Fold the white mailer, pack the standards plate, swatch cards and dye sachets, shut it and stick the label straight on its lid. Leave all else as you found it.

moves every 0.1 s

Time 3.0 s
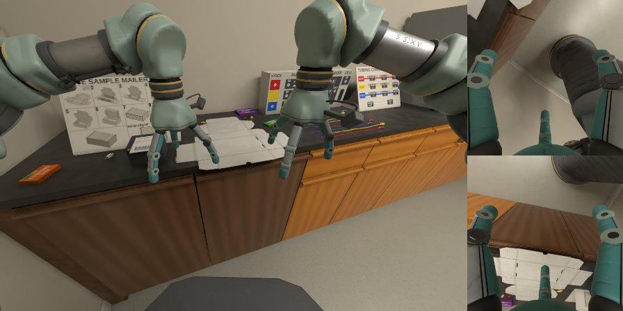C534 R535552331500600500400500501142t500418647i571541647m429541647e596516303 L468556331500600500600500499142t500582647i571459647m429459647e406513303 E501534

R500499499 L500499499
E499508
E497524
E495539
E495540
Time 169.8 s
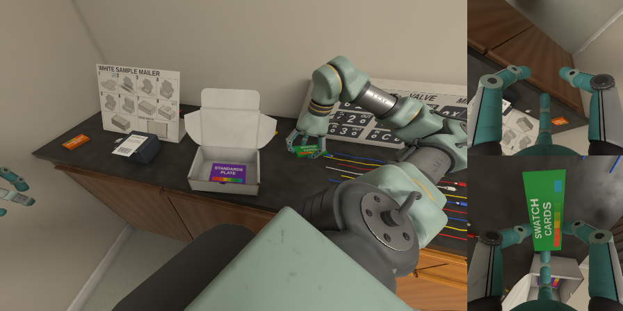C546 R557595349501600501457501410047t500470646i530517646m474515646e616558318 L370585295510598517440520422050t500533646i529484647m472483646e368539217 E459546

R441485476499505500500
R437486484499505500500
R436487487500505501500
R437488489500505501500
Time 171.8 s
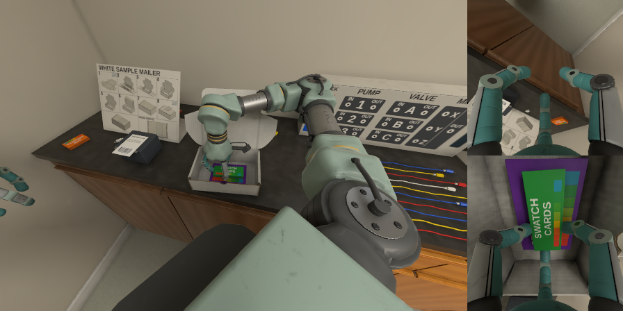C546 R487613342500600500442500418047t500470646i530517646m474515646e556550360 L370585295510598517440520422050t500533646i529484647m472483646e369539216 E459546

Rt500499500i501500500m499500500
Rt500498500i502501500m498501500
Rt500497500i503501500m497502500
Rt500496500i503502500m497502500
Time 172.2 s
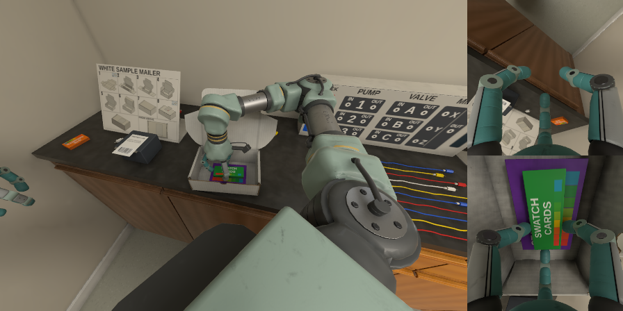C546 R487613342500600500442500418053t500467646i533518647m471517646e556550360 L370585295510598517440520422050t500533646i529484647m472483646e369539216 E459546

Rt500492500i505503500m494504500
Ri503502500
Ri500501500m496502501
Ri499500500
hold
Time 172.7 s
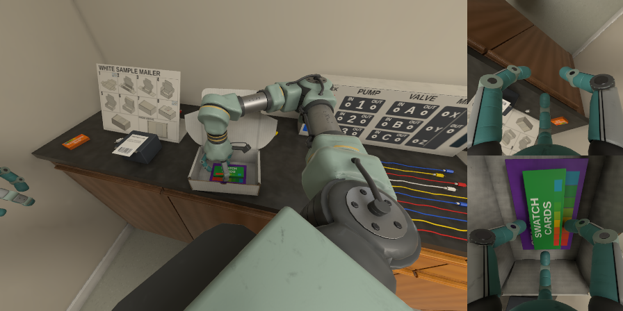C546 R487613342500600500442500418065t500459646i535520646m465520647e556550360 L370585295510598517440520422050t500533646i529484647m472483646e369539216 E459546

Rm499500500
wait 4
R501499499
hold
hold
R501476499
R501454499
R501435498500501500500
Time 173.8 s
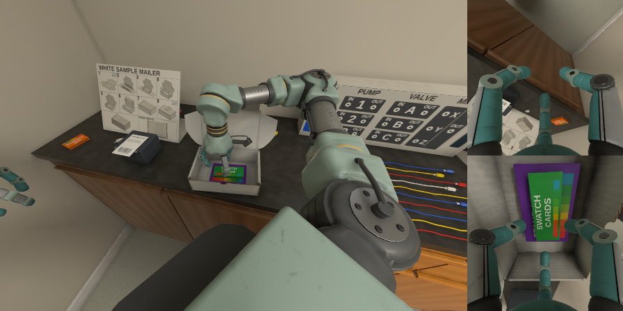C546 R487607342500600500442500418065t500459646i535520646m465520647e556547360 L370585295510598517440520422050t500533646i529484647m472483646e369539216 E459546

R505436494500503500500t500498500i502501500m498501500
R519445483500507500500
R534457471500512500500t500496500i503502500m497502500
R545468462500516499500m497502500
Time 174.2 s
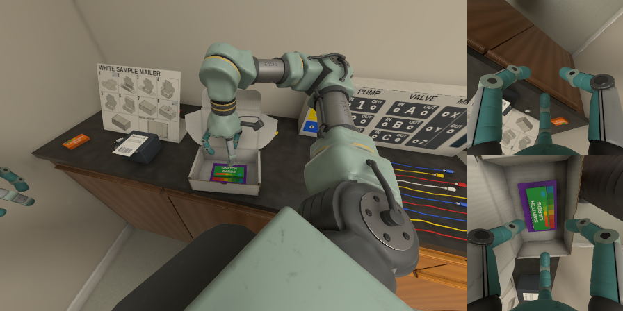C546 R495586336500600501435500424070t500457646i537522646m463521647e560538358 L371585295510598517440520422050t500533646i529484647m472483646e369539216 E459546

R546475460500517499500i502501500
R533484471500512499500m499501500
hold
R504498496499502500500
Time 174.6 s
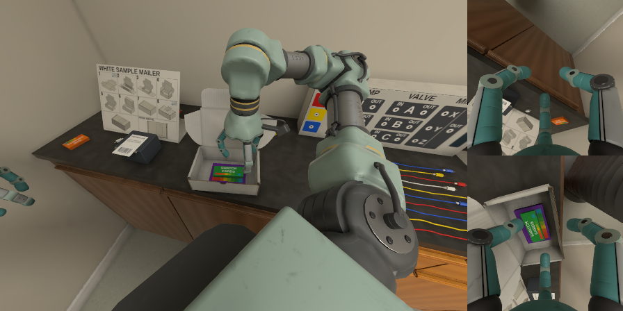C546 R505580328500600501425501434073t500455646i539522646m461522647e567536356 L370585295510598517440520422050t500533646i529484647m472483646e369539216 E459546

hold
hold
E502500
E517500
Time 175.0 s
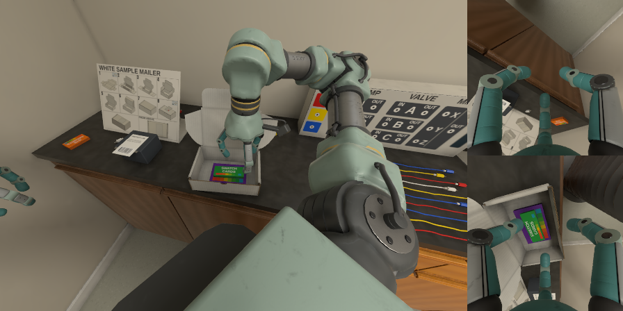C546 R505581327500600500424500434073t500455646i539522646m461522647e569536355 L371585296510598517440520423050t500533646i529484647m472483646e369539216 E459546

E545500
E580500
E613500
E635500
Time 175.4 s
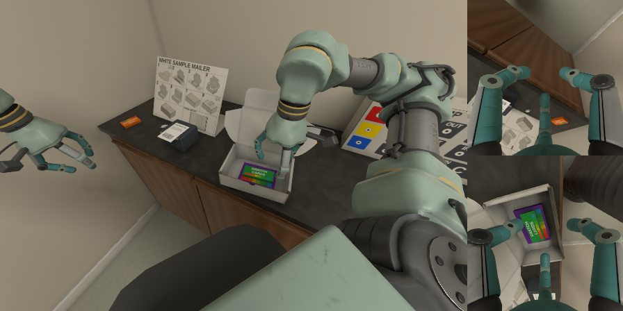C546 R535581321500600500408500461073t500455646i539522646m461522647e603536328 L397585333515598513419520445050t500533646i529484647m472483646e371539258 E477546

E642500
E633500
E609500
E573500
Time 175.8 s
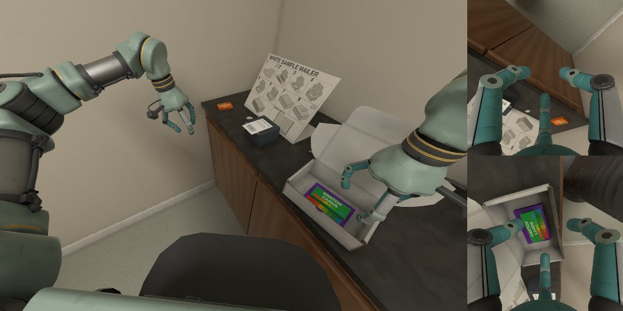C546 R575581292500600500401500513073t500455646i539522646m461522647e638536263 L462585371519598504402520494050t500533646i529484647m472483646e402539320 E507546

hold
R499499499
hold
hold
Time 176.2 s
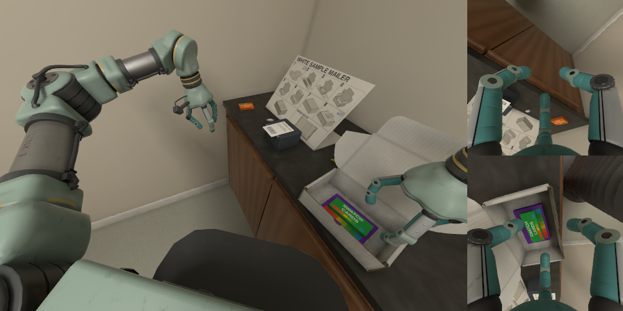C546 R580581285500600500402500522073t500455646i539522646m461522647e640536250 L475585374520598502402520503050t500533646i529484647m472483646e410539329 E513546

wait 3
B501502497
B503507489
B505513478
B508519466
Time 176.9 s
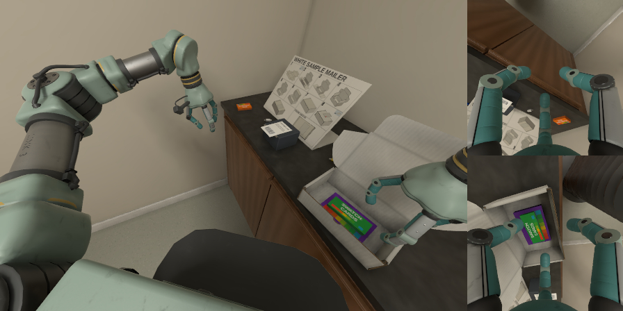C546 R580581285500600500402500522073t500455646i539522646m461522647e639536251 L475585374519598502402519503050t500533646i529484647m472483646e409539329 E513546

B510525455
B513531446
B515536437
B518540430
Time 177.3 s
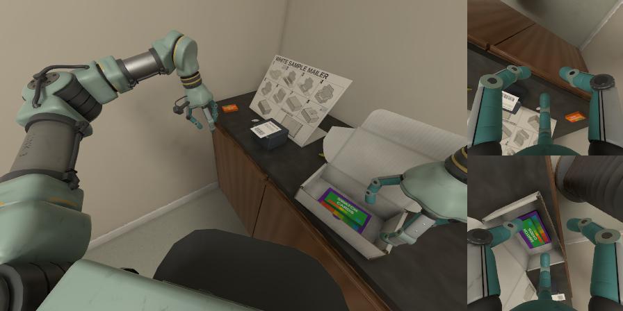C546 R580581285500600500402500522073t500455646i539522646m461522647e640536251 L475585374520598502402520503050t500533646i529484647m472483646e410539329 E513546

B519543423
B521546419
B522547415
B523548413
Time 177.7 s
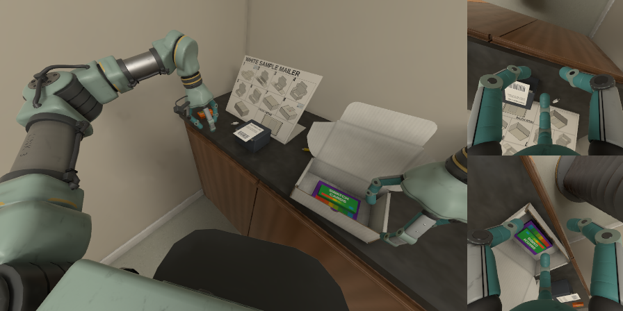C546 R580581285500600500402500522073t500455646i539522646m461522647e639536248 L475585374520598502402520503050t500533646i529484647m472483646e411539333 E513546

B522548413
B522548415
B521547417
B520544421
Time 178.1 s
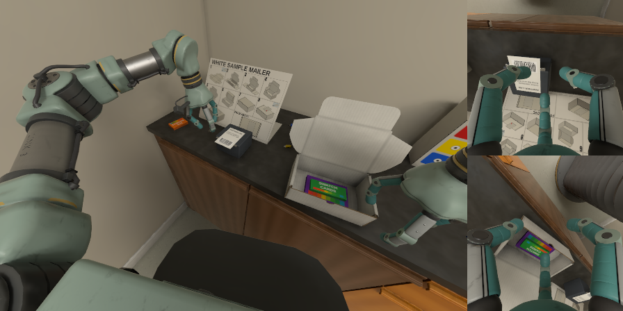C546 R581581285500600500402500522073t500455646i539522646m461522647e640536250 L475585374520598502402520503050t500533646i529484647m472483646e411539329 E513546

B518541427
B516537435
B514532443
B512527453
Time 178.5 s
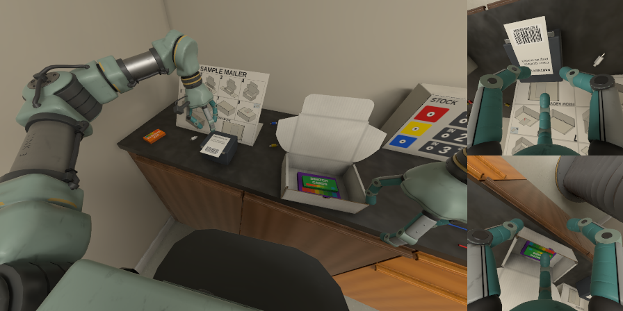C546 R581581285501600500402501522073t500455646i539522646m461522647e641536250 L475585374520598502402520503050t500533646i529484647m472483646e411539328 E513546

B509521463
B506515473
B503509484
hold
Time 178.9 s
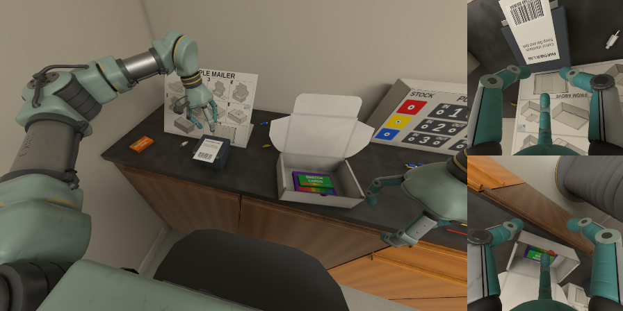C546 R581581284501600500402501522073t500455646i539522646m461522647e641536249 L475585374520598502402520503050t500533646i529484647m472483646e411539328 E513546

hold
hold
hold
hold
